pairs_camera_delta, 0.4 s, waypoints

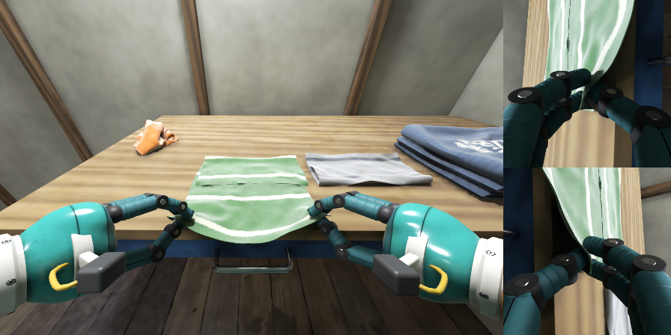R 112 75 264, -50 -7 86, 0 -100 -8, 0, tips 0 -7 146, 12 4 148, -12 4 147. L -114 78 263, 51 -3 86, 0 100 3, 0, tips 0 8 147, 12 -5 148, -12 -4 148. Base. Head 0 32. Camera 1065, 0 -85 -53

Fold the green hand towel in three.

R: position x=+1 y=-36 z=-7 rotation rx=-8.4 ry=+0.0 rz=+0.1 thumb thumb_x=+0 thumb_y=+16 thumb_z=-8 index index_x=+0 index_y=-14 index_z=-7 middle middle_x=+0 middle_y=-11 middle_z=-5 | L: position x=-1 y=-37 z=-5 rotation rx=-7.0 ry=-1.0 rz=-0.1 grip=+1 thumb thumb_x=+0 thumb_y=-16 thumb_z=-7 index index_x=+0 index_y=+13 index_z=-6 middle middle_x=+0 middle_y=+14 middle_z=-7 | base forward=+0 left=+0 turn_left=+0.0
